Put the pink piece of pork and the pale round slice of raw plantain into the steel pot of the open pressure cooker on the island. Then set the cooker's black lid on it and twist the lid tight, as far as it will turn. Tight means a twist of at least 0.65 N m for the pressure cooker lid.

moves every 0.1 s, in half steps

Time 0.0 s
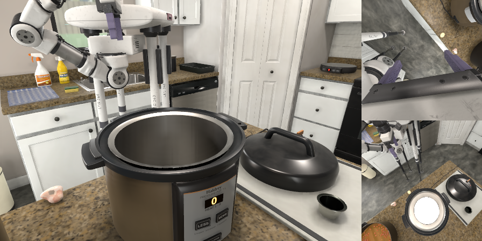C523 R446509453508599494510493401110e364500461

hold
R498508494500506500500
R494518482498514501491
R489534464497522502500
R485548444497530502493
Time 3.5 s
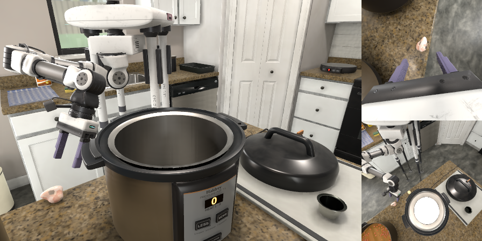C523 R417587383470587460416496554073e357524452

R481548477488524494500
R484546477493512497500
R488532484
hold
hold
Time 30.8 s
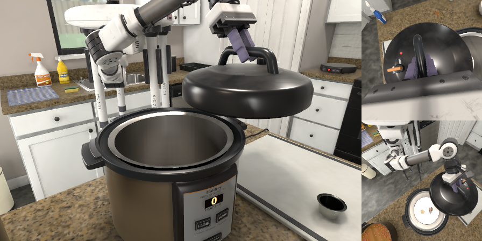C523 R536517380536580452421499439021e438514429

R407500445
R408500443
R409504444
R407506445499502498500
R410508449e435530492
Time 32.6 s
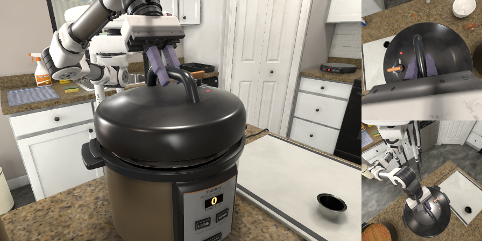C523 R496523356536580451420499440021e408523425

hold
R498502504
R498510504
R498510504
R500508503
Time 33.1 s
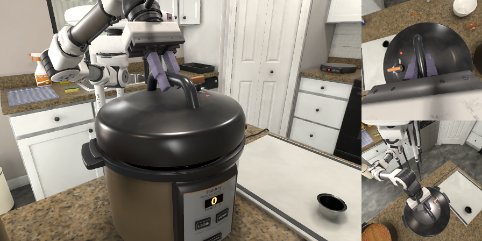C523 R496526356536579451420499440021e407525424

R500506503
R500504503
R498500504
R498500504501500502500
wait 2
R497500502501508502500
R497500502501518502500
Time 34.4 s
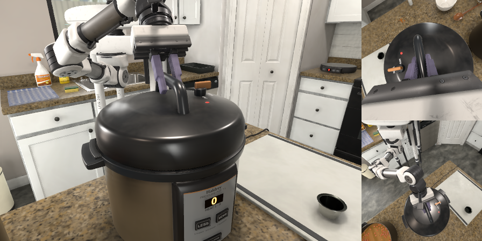C523 R495527355520579443406500467021e411521425

R497500502501534502500
R495500503501536502500
R497500502501536502500
R497500502501532502500
R497500502502528503500
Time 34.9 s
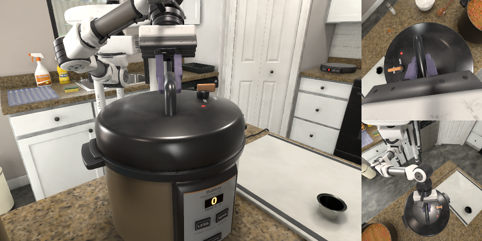C523 R494527355502579439400500496021e418517426

R497500502502524503500
R497500502501524502500
R497500502500524500500
R498500501500522500500
R498502501500518500500
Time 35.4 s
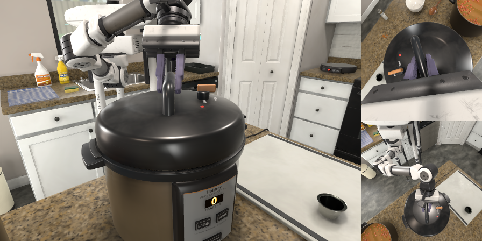C523 R493527355494580440400499510024e422515427

hold
hold
R500506500501510502532
hold
hold
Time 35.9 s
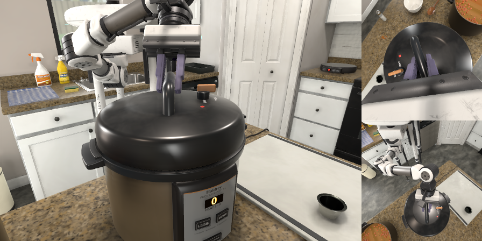C523 R493527355492580440401499512024e423515427

hold
hold
hold
hold
hold
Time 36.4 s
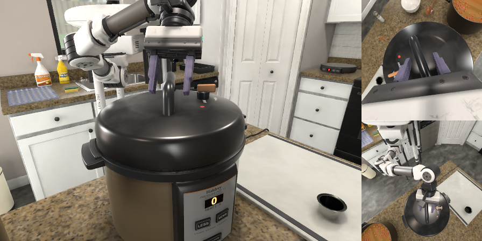C523 R493528355490580441401499515056e424515427

R500498503
R500486510
R502472520500500500503
R506452533
R507436541500500500510
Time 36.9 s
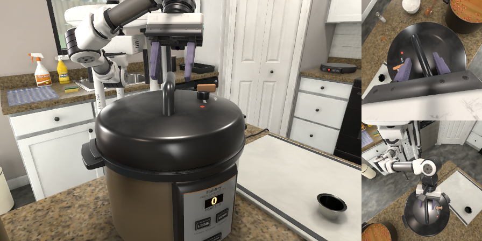C523 R494520360490580441401499516056e425512428

R506428543
R506432540500500500514
R505446531
R502462520
R501480509
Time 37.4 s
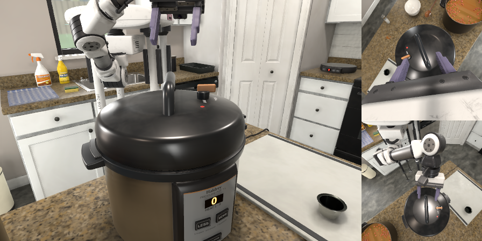C523 R495505369490580441401499516070e428503433

hold
hold
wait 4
R499502498
hold
R500502497
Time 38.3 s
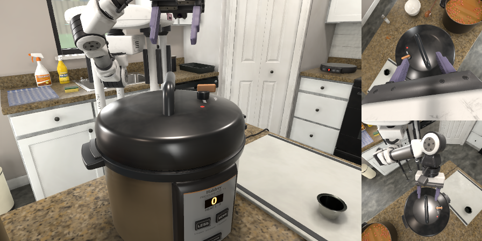C523 R495505369490580441401499516070e428503434

hold
R500500500
hold
hold
hold
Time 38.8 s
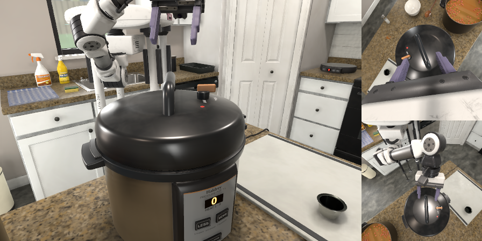C523 R495505369490580441401499516070e429503434

hold
hold
hold
hold
hold
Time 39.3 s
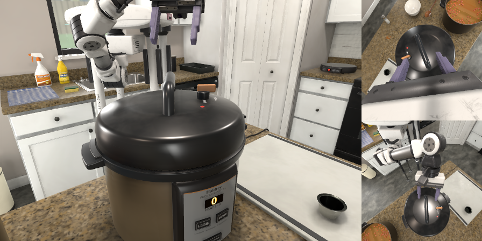C523 R495505369490580441401499516070e429503434

done
